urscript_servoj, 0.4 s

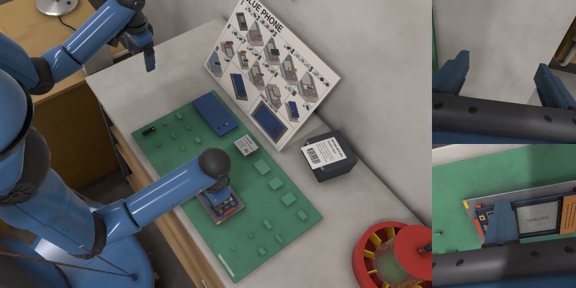R joints 9 -2 106 0 -104 -5, 417 -269 49, 0 0 -100, 6 100 0, 0. L joints 0 16 99 0 -114 0, 520 216 132, 1 0 -100, 0 100 0, 94. Torso joints 780. Base. Camera 125 -563 1069, 35 36 -86, 78 -63 6
servoj([0.1601, -0.0340, 1.8513, 0.0029, -1.8178, -0.0953]) # right
rq_move(255) # right
servoj([-0.0015, 0.2726, 1.7335, -0.0026, -1.9925, -0.0002]) # left
rq_move(0) # left
set_torso([0.780])
set_base([0.000, 0.000, 0.0000])

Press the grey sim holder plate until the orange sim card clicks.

servoj([0.1554, 0.0088, 1.7897, 0.0030, -1.7989, -0.0908]) # right
rq_move(254) # right
servoj([-0.0016, 0.2714, 1.7361, -0.0028, -1.9935, -0.0001]) # left
set_base([0.000, 0.000, 0.0002])
